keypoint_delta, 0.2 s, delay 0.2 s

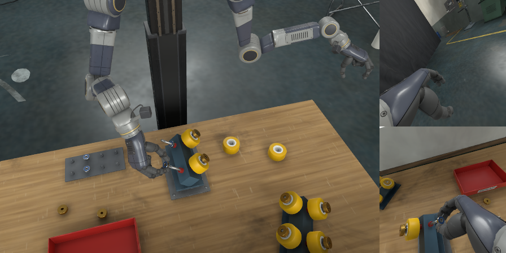R -75 737 484, 66 73 16, -20 38 -90, 14, tips 15 31 124, 24 61 125, 6 60 125, -10 42 56, -22 42 51. L 666 789 946, 20 97 -14, -94 23 26, 62, tips 15 -8 124, 24 -85 125, 6 -85 125, -10 -40 67, -21 -39 59. Base. Camera 870, 0 76 65, 100 0 0

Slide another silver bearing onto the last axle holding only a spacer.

R499503500500502487505491513t501512496i498493498m501495498r500501499l500500499 L500500500496501501504499499t500500500i500501500m500500500r500500500l500500500 B500500500
